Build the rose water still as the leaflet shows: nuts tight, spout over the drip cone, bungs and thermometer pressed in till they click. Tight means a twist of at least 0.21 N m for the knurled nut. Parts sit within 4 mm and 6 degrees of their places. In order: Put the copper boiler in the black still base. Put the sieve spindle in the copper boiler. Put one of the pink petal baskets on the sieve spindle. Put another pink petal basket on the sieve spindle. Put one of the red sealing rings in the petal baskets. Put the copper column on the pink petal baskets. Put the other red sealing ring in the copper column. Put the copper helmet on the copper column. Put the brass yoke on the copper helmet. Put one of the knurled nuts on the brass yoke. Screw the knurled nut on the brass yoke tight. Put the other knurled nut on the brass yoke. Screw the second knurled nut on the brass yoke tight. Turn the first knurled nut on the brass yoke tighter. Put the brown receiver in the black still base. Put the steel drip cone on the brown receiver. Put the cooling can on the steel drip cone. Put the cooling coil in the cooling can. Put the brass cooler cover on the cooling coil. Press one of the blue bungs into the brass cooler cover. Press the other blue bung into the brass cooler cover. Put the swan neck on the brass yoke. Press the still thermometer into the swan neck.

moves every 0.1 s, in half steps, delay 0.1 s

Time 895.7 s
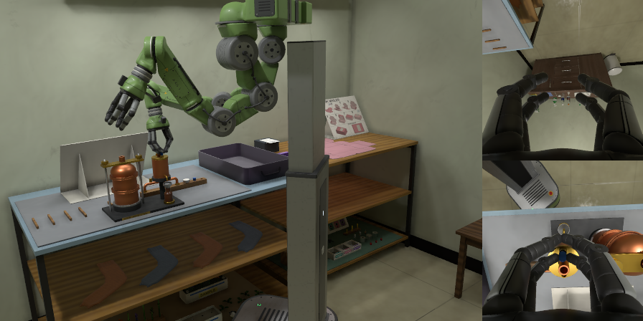C515 R412605693515597481416502445000t518493646i518504646m482512646r482487646e479559707 L402552571448582476542500409045t518531646i518469647m482469647r482531646e479560606

R504506502
R504508502
R504506502
hold
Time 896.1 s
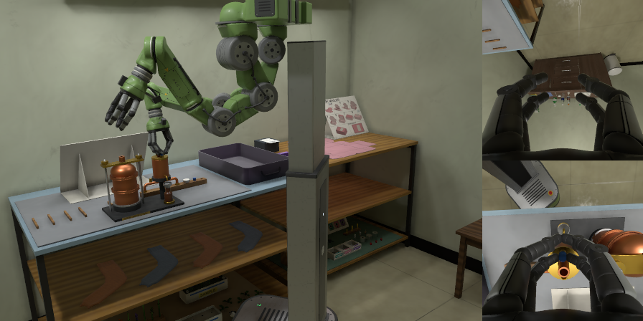C515 R412606693514597481416502445000t518493646i518504646m482512646r482487646e479560707 L403552571448582476542500409045t518531646i518469647m482469647r482531646e479560606

R502498502
hold
hold
hold
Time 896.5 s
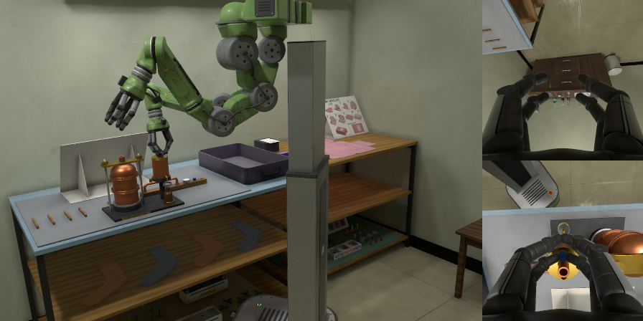C515 R412606693515597481416502445000t518493646i518504646m482512646r482487646e479560707 L402552571448582476542500409045t518531646i518469647m482469647r482531646e479560606

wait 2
R504498502t500506497i500491495m500489495r500511495
Rt500498499i500500498m500497498r500504498
Rt500489501i500512501m500506500r500495500
Rt500485501i500517501m500509501r500491501e500490500 Le498502500
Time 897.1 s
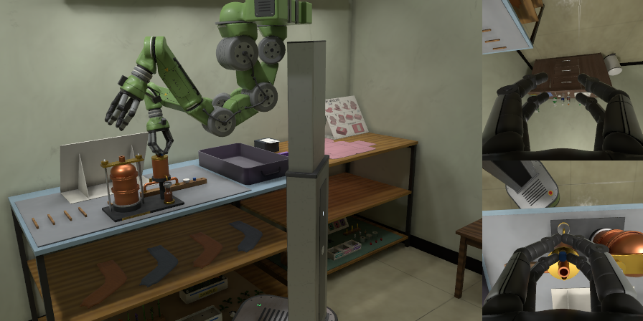C515 R412606694515597481416502445000t518492645i518505645m482513646r482486646e479560707 L402552571448582476542500409045t518531646i518469647m482469647r482531646e479560606

R504500502m500509501r500491501
Rr500494501
Rm500503500r500498500
R502494502
